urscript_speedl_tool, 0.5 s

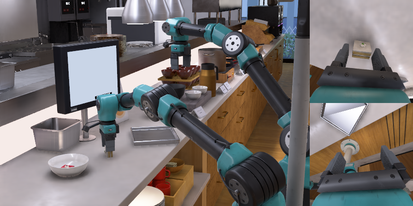R 121 313 2116, 0 100 0, 58 0 81, 94. L -213 620 1830, 0 100 0, -33 0 94, 62. Camera 666, 0 23 97, 100 2 0

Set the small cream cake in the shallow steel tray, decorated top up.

speedl(in_tool([0.000, 0.000, 0.000, 0.00, 0.00, 0.00]), a=5) # right
rq_move(0) # right
speedl(in_tool([0.000, 0.000, 0.023, 0.00, 0.00, 0.00]), a=5) # left
rq_move(87) # left
